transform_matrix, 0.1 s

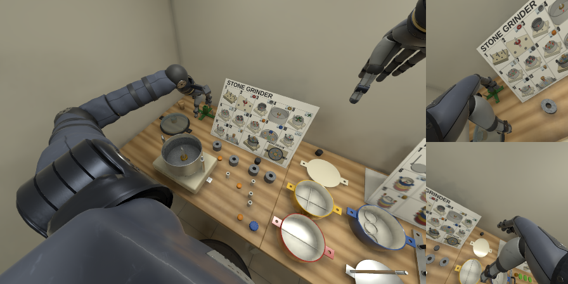R 550 2 482, 0 0 -100, 100 0 0, 96, tips 15 -12 123, 21 106 124, 4 106 125, -13 107 122, -28 104 102. L 506 445 210, 0 0 -100, -99 -15 0, 81, tips 15 2 125, 23 -93 126, 6 -95 125, -10 -40 66, -21 -39 60. Base. Head 40 52. Camera 108 49 673, 48 40 -78, 64 -77 0
right matrix: 0.000 1.000 0.000 0.550 1.000 0.000 0.000 0.002 0.000 0.000 -1.000 0.482; gripper: 0.096; thumb: 0.015 -0.012 0.123; index: 0.021 0.106 0.124; middle: 0.004 0.106 0.125; ring: -0.013 0.107 0.122; little: -0.028 0.104 0.102
left matrix: 0.145 -0.989 0.000 0.506 -0.989 -0.145 -0.005 0.445 0.005 0.001 -1.000 0.210; gripper: 0.081; thumb: 0.015 0.002 0.125; index: 0.023 -0.093 0.126; middle: 0.006 -0.095 0.125; ring: -0.010 -0.040 0.066; little: -0.021 -0.039 0.060
base: 0.000 0.000 0.000
head: 0.698 0.900

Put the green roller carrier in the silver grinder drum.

right matrix: 0.000 1.000 0.000 0.550 1.000 0.000 0.000 0.003 0.000 0.000 -1.000 0.482
left matrix: 0.145 -0.989 0.002 0.530 -0.989 -0.145 -0.005 0.464 0.005 -0.002 -1.000 0.204; gripper: 0.063; thumb: 0.015 -0.007 0.125; index: 0.024 -0.084 0.125; middle: 0.006 -0.084 0.125; ring: -0.010 -0.040 0.065
head: 0.697 0.900
